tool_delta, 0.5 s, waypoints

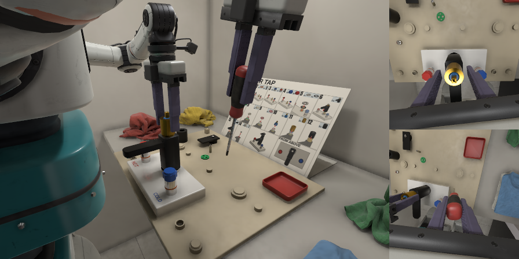R 85 80 389, -11 98 18, 52 21 -83, 29. L -79 190 535, 0 100 0, 64 0 -77, 62. Base. Camera 382, -1 36 93, 100 2 0

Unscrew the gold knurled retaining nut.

R500500500500500500472 L500500501500501570500 B500500500
